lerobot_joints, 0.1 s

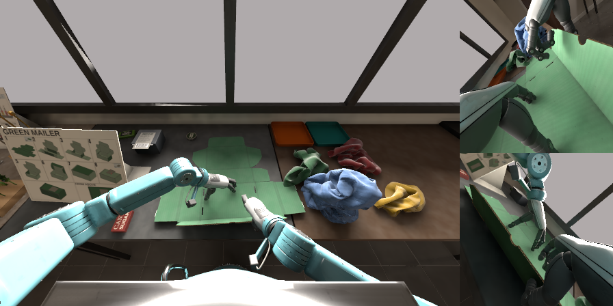R joints 2 31 -54 133 -16 -67 43, 311 -68 905, 20 8 -98, 90 37 22, 27, tips 16 18 106, 16 76 107, 6 44 74. L joints 40 30 -64 98 54 -53 -15, 408 40 868, 1 0 -100, -35 94 0, 96, tips 13 13 123, 21 -106 124, 4 -108 125. Torso joints 398. Base. Head 0 49. Camera 118 0 1452, 66 0 -75, 0 -100 0
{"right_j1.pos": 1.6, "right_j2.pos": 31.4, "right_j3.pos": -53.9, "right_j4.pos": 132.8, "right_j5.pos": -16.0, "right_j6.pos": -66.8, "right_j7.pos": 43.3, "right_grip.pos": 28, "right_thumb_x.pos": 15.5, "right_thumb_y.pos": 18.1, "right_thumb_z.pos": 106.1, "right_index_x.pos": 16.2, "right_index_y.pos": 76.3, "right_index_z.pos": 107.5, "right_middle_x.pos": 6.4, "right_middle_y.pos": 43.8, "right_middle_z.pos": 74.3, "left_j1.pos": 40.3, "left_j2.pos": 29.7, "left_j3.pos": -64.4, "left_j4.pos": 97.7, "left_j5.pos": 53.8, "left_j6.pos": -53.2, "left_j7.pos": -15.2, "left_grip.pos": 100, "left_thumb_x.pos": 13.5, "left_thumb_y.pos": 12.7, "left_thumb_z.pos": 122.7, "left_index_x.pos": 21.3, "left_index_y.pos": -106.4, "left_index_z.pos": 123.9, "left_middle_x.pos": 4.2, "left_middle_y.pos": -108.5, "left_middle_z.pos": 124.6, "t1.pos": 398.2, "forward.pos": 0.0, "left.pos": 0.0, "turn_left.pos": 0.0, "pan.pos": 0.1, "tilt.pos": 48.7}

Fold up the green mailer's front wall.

{"right_j1.pos": 4.7, "right_j2.pos": 29.1, "right_j3.pos": -52.6, "right_j4.pos": 131.7, "right_j5.pos": -12.1, "right_j6.pos": -71.0, "right_j7.pos": 41.9, "right_grip.pos": 26, "right_thumb_x.pos": 15.8, "right_thumb_y.pos": 18.9, "right_thumb_z.pos": 105.4, "right_index_x.pos": 15.8, "right_index_y.pos": 76.6, "right_index_z.pos": 107.5, "right_middle_x.pos": 6.1, "right_middle_y.pos": 43.9, "right_middle_z.pos": 74.8, "left_j1.pos": 39.8, "left_j2.pos": 29.7, "left_j3.pos": -64.7, "left_j4.pos": 97.2, "left_j5.pos": 54.0, "left_j6.pos": -52.7, "left_j7.pos": -15.6, "left_grip.pos": 94, "left_thumb_x.pos": 20.0, "left_thumb_y.pos": 8.7, "left_thumb_z.pos": 124.7, "left_index_x.pos": 21.2, "left_index_y.pos": -106.6, "left_index_z.pos": 124.3, "left_middle_x.pos": 5.5, "left_middle_y.pos": -106.0, "left_middle_z.pos": 125.3, "t1.pos": 398.0, "forward.pos": 0.1, "left.pos": -0.1, "turn_left.pos": 0.0, "pan.pos": 0.2, "tilt.pos": 48.7}
